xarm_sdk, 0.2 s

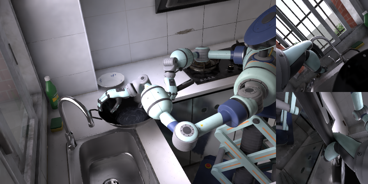R 480 131 93, 31 12 -94, -67 73 -13, 0, tips 17 56 101, 20 37 70, 5 37 80, -10 33 88. L 651 471 233, 36 42 -83, -68 -50 -54, 43, tips 15 -18 124, 21 -76 125, 4 -76 126, -12 -77 122. Camera 30 1192 939, 43 -71 -56, -88 -47 -9
right.set_servo_cartesian([479.6, 131.4, 92.6, -172.2, 18.1, -134.7])
right.set_gripper_position(0)
right.move_thumb(17.2, 56.3, 101.1)
right.move_index(20.3, 37.0, 70.5)
right.move_middle(5.2, 36.8, 79.6)
right.move_ring(-9.9, 33.2, 88.1)
left.set_servo_cartesian([651.4, 470.8, 233.4, -146.9, 5.8, -49.9])
left.set_gripper_position(381)
left.move_thumb(15.0, -17.8, 124.4)
left.move_index(21.0, -75.7, 125.1)
left.move_middle(4.1, -76.0, 125.6)
left.move_ring(-12.4, -76.6, 121.6)

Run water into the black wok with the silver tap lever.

right.set_servo_cartesian([481.5, 170.7, 94.3, -172.0, 23.7, -131.6])
right.move_thumb(16.1, 64.0, 96.0)
right.move_index(20.1, 37.7, 67.4)
right.move_middle(5.2, 35.1, 74.1)
right.move_ring(-8.8, 30.3, 81.6)
left.set_servo_cartesian([690.9, 471.7, 221.6, -145.8, 5.9, -49.8])
left.move_thumb(15.2, -17.6, 124.4)
left.move_index(20.9, -75.8, 125.1)
left.move_middle(4.2, -75.8, 124.8)
left.move_ring(-12.4, -76.7, 121.6)
